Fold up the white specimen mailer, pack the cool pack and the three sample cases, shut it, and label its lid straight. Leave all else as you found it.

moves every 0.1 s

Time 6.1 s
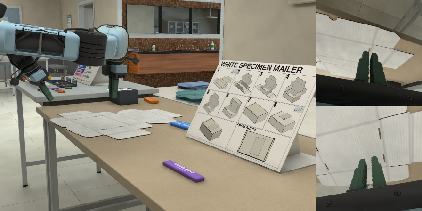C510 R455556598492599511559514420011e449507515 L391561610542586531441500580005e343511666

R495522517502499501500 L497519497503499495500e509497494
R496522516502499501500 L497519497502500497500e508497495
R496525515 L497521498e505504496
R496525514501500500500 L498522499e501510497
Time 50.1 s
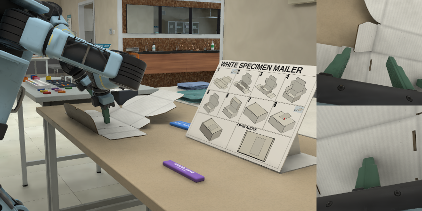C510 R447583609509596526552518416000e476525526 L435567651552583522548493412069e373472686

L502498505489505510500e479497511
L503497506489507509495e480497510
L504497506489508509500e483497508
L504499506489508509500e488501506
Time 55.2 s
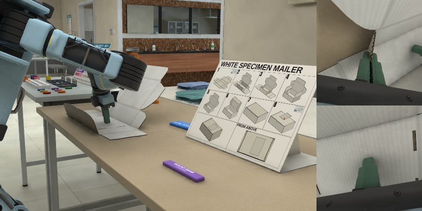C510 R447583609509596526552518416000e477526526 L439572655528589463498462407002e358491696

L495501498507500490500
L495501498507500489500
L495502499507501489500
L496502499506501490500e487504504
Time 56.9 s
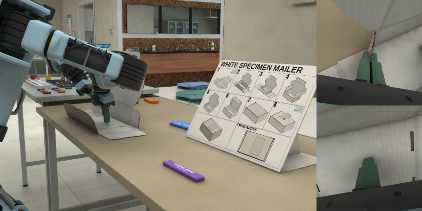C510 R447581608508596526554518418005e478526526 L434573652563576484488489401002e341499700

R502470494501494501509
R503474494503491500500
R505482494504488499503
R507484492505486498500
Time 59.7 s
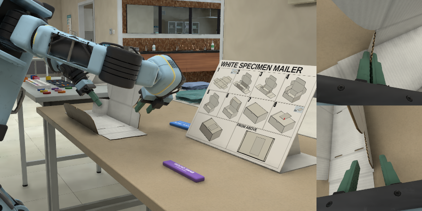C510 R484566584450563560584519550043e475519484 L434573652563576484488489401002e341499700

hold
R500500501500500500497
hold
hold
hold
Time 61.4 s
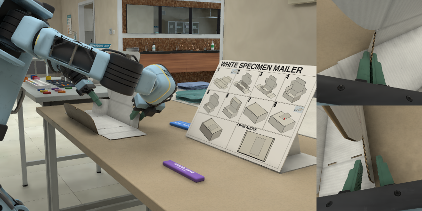C510 R477575592450563560584519550027e475524490 L434573652564576484488489401002e341499700

hold
R500500501500500500471
hold
R500500500
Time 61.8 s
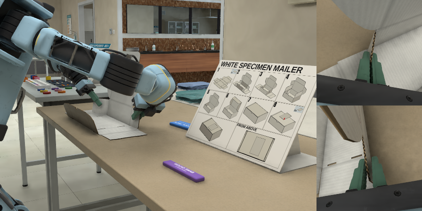C510 R477575593450563560584519550004e475524490 L434573652564576484488489401002e341499700

hold
hold
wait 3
L500503502501502500500
L500503503501505499500
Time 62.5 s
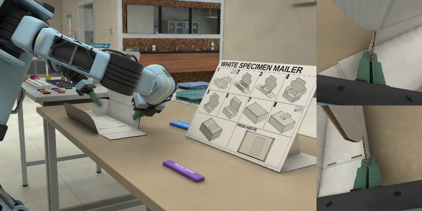C510 R477575593450563560584519550002e475524490 L434573652564575483486489402002e341498700

R500500500500501499500 L500504503500508499500
R500500499 L501504503500509499500
R500500499500500499500 L501504504500510499500e502494500
R500500499501499499500 L501504504500511499500e502493500
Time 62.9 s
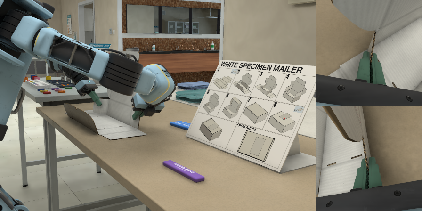C510 R477575592452563561585517550002e475524489 L434573653562573473472488405002e341495700

L500504503500511498500e507488499
R501500499500500499500e501496499 L501504503501510498500e514481497
R500500499 L501504504501509499500e504498499
R500500500500500500500 L501504504501508499500e492517502
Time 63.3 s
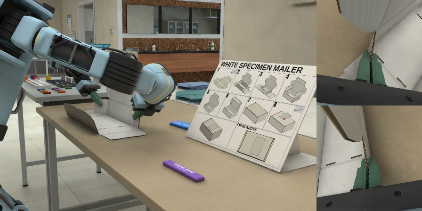C510 R477575592453564561585515550002e475522488 L435573654560571463458488410002e344490700

R499501500501500499500 L500504505501508499500e488523503
R499500501 L501504505500509499500
L501504505500510499500
R500500501501500499500 L502504505501510498500
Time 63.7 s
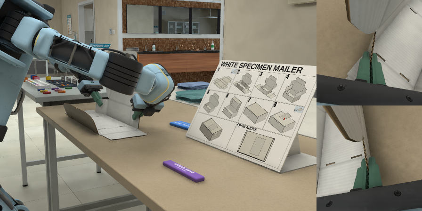C510 R477575592453564561585514550002e475523488 L435573655555569454445488417002e339500700

L502504505501510498500
R499500501501500499500 L502503504500510498500
R499500501501500499500 L501503504500511498500
R499500500501500498500 L502503504501511497500
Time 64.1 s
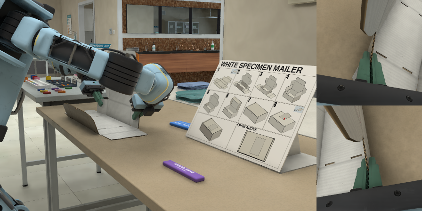C510 R477575592455564562586512550002e475523487 L436574656549568445432490427002e339506700

R499500500501500498500 L502503503501511497500
R499500499502500497500 L502503503502510496500
R499500499503500496500 L502503502503510495500
R499500499503500495500 L502503502503511494500
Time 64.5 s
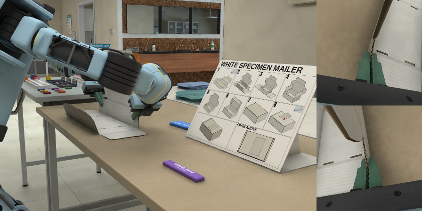C510 R476575592458564564586506550002e475523485 L436574657543566438421495439002e341510699

R499500499503500495500 L501503502504511494500
R498501499504500494500 L500503501505507493500
R498501498505500492500 L498503500506504492500
R497500498505499491500 L497503499506501490500
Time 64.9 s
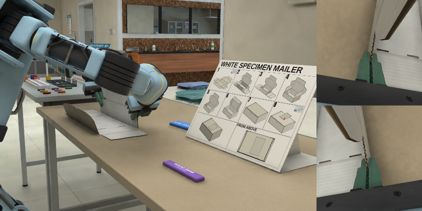C510 R475575591465564568586494550002e473522482 L436574657542565437414506449002e341511699

R497500498505499491500 L497503499506501490500
R497501498505500491500 L497504499506501490500
R498501498506500491500 L497504499506500490500
R497501498506500491500e496496491 L497504499506500490500e489498500
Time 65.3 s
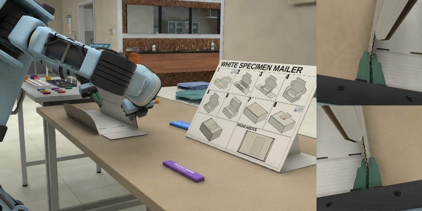C510 R474575591474563573584477550002e471522477 L434574656552564443417524450002e335512699

R497501498506500491500 L497504499506501490500
R497501499505500491500 L497503499506501491500
R497502498506500491500 L497503498506501491500
R497502498506500491500 L497504498506501490500
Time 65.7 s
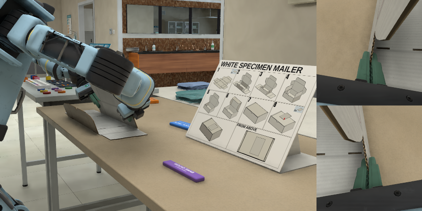C510 R472575590483559579579461547002e469521473 L433575655561560448421540453002e330511699

R497502499505500491500 L497504499506501490500
R497502499505499491500 L496504499506501491500
R497502498505499492500 L496504499506501491500
R498502499504500493500 L497504499505501492500
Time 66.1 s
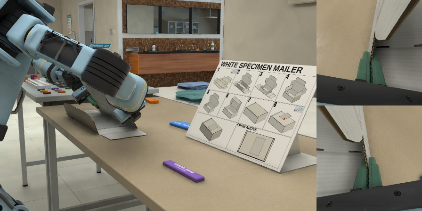C510 R471576589491554583572446543002e468521471 L432576655570555454428555457002e326513699

R498502499503500495500 L497504499504501495500
R499501499502500498500 L498503500502501497500
hold
hold
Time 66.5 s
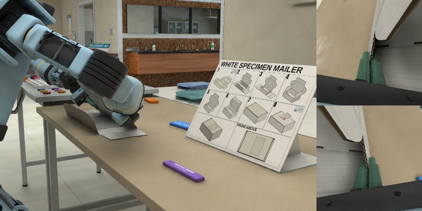C510 R471576589494552585569441541002e467522469 L431576654573552455432560459002e325514699

hold
hold
hold
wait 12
R501500500498500503500 L500502501499500503500
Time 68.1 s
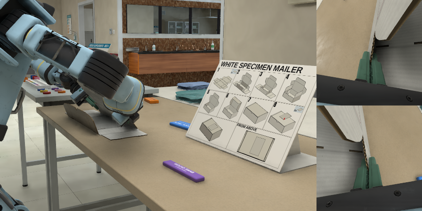C510 R471576589494552585570441541002e467522469 L431576654572552455431560459002e325514698

R502499501496500506500 L501501501497500506500
R503499501495500509500 L502501502496500509500
R503498502494500511500 L503500503495501510500
R503498502493500511500 L503500503494501511500
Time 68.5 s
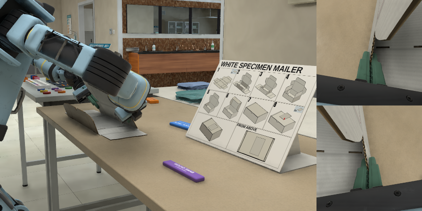C510 R472576589486557581577455545002e468521472 L433575655565558450424547455002e328513699

R504498502493500512500 L503500503494500512500
R504499503493500512500 L504501503494500512500
R504499502493500511500 L504501503494501511500
R504499502493501511500e507497511 L504501503494500511500
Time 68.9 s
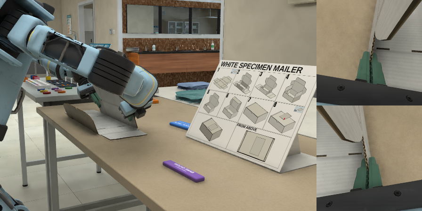C510 R473575590475562575583473549002e471521476 L434574656554563444417528451002e333512699

R504500502493501512500 L505502503494500512500
R504500503493500512500 L505502503494500512500
R504500503493500511500 L505503503494500511500
R504500503493500511500 L505503503494500511500
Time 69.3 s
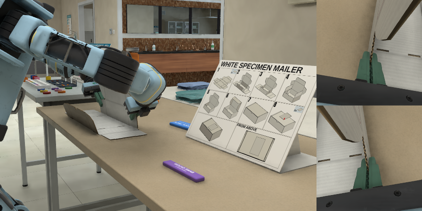C510 R475574591464564568586494551002e473521481 L436574657543565437414508450002e340512699

R504500502493500511500 L505504503495499511500e517497498
R504501502494500510500 L503504502495495510500
R504501502494500509500 L502504501496490510500
R504501502494500509500 L501504500497487510500
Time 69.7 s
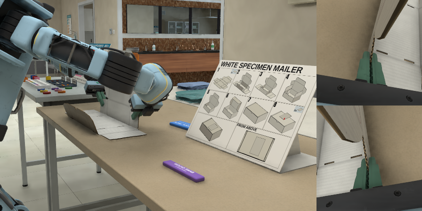C510 R476574592454563562585511551002e475522487 L437574658539566435420490441002e344510698

R504501502494500509500 L501503500497487510500
R504501502494500509500 L501503500498487510500
R504501502494500509500 L501503500498487511500
R504501502494500509500 L501503500499487511500
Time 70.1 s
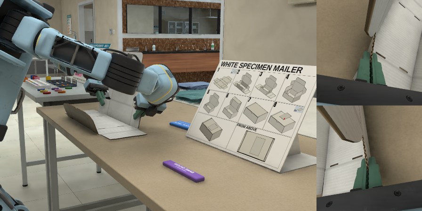C510 R478575593446561557583527549002e476523492 L437573657541569440435475428002e344507699

R504501502494500508500 L501503500500487511500
R503501501495500507500e503498511 L501503499501488510500
R502501501497500505500 L500503498502488508500
R502501500498500502500 L499503498504488506500
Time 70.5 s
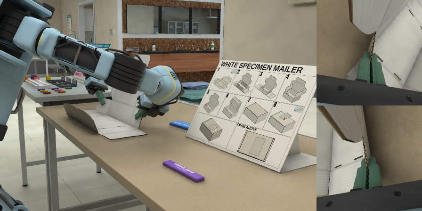C510 R479575594440559554580537547002e477524497 L437573657542574448454468417002e345502699

R501501500499500501500 L499503497505488504500e507476500
L499503497505488504500e510474498
L500503498505488504500e510478497
L500503498505488504500e511482497
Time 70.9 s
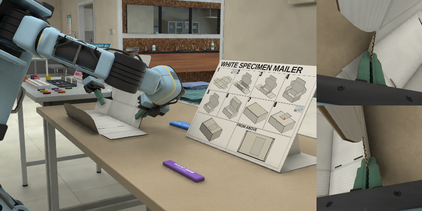C510 R479575593440559554580538547002e477523497 L437572655548579461471472408002e347492699

R500501500499500501500 L499503498505488505500e511485497
L499503497505488505500e509491497
L499503497505488505500e506499498
R501501501 L499503497505488505500e505506499
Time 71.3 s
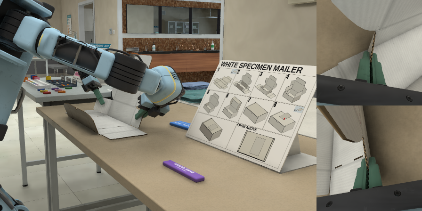C510 R479575593440559554579539547002e477524497 L437572653550583475490477403002e350488698

L499503497505488505500
R500501501499499500500 L499503498505488505500
L499503498505489505500
R500501500499500500500 L500503497505489505500
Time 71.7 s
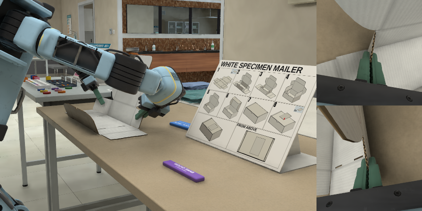C510 R479575594439558554579539547002e477524498 L437571652549586489509483402002e352490698

L501503497505488505500
R500500500499499500500 L501504497505488505500
L501504498505488505500
R500500500498500500500 L501504498505488505500e522499492
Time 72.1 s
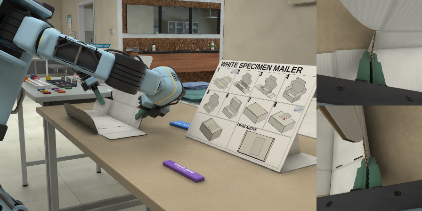C510 R479575594439558553579540547002e477524498 L437571650546589504528490404002e359491696

R500501500 L501505498505488505500e523498490
R501501500499499500500 L501505497505488505500
R501501501499499500500 L501505497505488505500
L501505498505488505500
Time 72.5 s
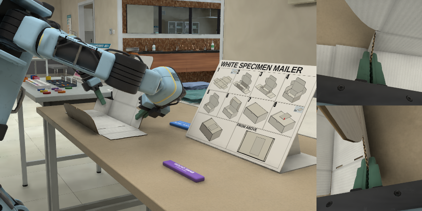C510 R479575594438558553579541546002e477524499 L438571649539590518545498411002e368490692

R500500500 L501504498505488505500
L501504498505488505500
R501500500499499500500 L502504498504488505500
L502504498504488505500e522500485
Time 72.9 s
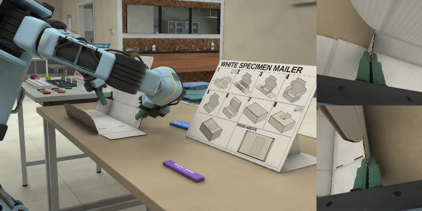C510 R479575594438558553578542546002e477524499 L439571647530590530561506421002e377491687

R500501500499500500500 L502505498505488505500e522500484
R500501500499500500500 L502505499505488505500e520502484
R501500500 L502505499504488505500
L502505499504488505500
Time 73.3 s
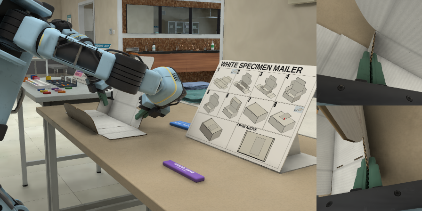C510 R479575594438557553578542546002e477524499 L440571646519589541574515434002e385491680

R501501500499500500500 L502505498505488505500
L502506498505488505500
R501500500499499500500 L502506499504489505500
L502506499504489504500
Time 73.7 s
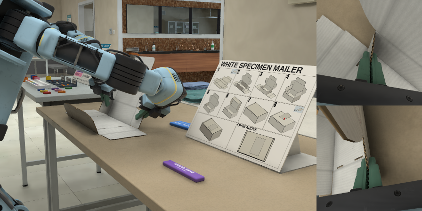C510 R479576594437557553578543546002e477524500 L442571645506587550583523450002e392493673

L502506499504488504500e515501482
L502506500504488505500e515500481
R500501499499500500500 L502505500504489505500
L501505501503491504500
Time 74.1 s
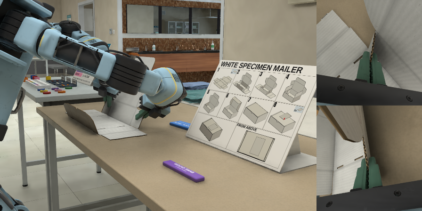C510 R479576594437557553578544546002e477525500 L444572644493583555589530467002e399493665

R501500500 L500505501502494503500
L499505502501496502500
hold
L498504502
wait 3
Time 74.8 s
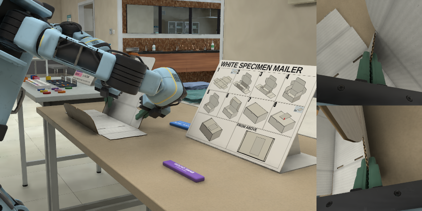C510 R479576594437557552577544546002e478524500 L444572644490582556590531471002e400494663

hold
R500500499498502499500 L497504502498503501500
R499499499497504498500 L496503502497506500500
R498499498496507498500 L495503502495510499500
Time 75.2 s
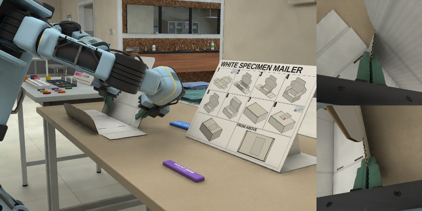C510 R479575594440559554580544541002e477524498 L443572644495584555589529464002e399494665

R497499498495509497500 L495503503494513498500
R497499499495510497500 L494503503494514498500
R497499499494511497500 L495503504494514498500
R497499500494511497500 L495503504494514499500
